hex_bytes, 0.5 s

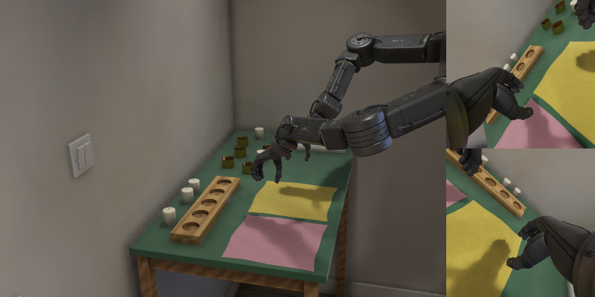R 219 619 1553, 0 100 0, -93 0 36, 50, tips 13 8 105, 17 70 105, 4 70 105, -10 71 103, -23 70 92. L 111 618 1393, 0 100 0, 80 0 -60, 43, tips 12 -12 104, 18 -68 105, 3 -67 106, -10 -67 102, -23 -69 92. Base. Camera 749, -2 35 94, 100 5 0

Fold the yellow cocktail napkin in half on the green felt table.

6B0AC79F07ED7F97A18308008738007FF7C47FF7FA7BC8018008008008008008008A96619E67F88015F0775800800800800800800800800800800800800800800800800800800
